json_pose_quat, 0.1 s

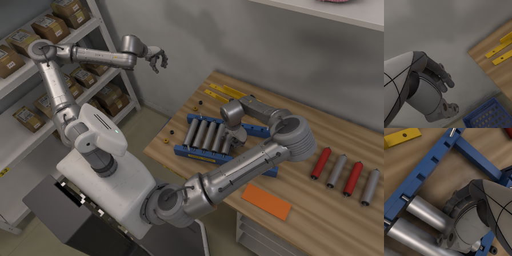R 527 -136 58, -17 50 -85, 28 -80 -53, 41, tips 14 22 134, 26 79 136, 7 79 135, -11 43 71. L 621 323 222, 0 0 -100, -100 0 0, 30, tips 15 -27 134, 26 -74 135, 7 -74 135, -11 -43 71. Base. Camera -41 -505 1103, 41 43 -80, 59 -80 -12
{"right": {"position": [0.527, -0.136, 0.058], "rotation": [0.272, -0.948, -0.159, 0.042], "gripper": 0.041, "thumb": [0.014, 0.022, 0.134], "index": [0.026, 0.079, 0.136], "middle": [0.007, 0.079, 0.135], "ring": [-0.011, 0.043, 0.071]}, "left": {"position": [0.621, 0.323, 0.222], "rotation": [0.001, -0.706, 0.708, 0.001], "gripper": 0.030, "thumb": [0.015, -0.027, 0.134], "index": [0.026, -0.074, 0.135], "middle": [0.007, -0.074, 0.135], "ring": [-0.011, -0.043, 0.071]}, "base": [0.000, 0.000, 0.000]}

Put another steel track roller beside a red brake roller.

{"right": {"position": [0.527, -0.136, 0.059], "gripper": 0.033, "thumb": [0.015, 0.026, 0.134], "index": [0.025, 0.074, 0.136], "middle": [0.007, 0.075, 0.135]}, "left": {"gripper": 0.031, "ring": [-0.011, -0.044, 0.071]}}
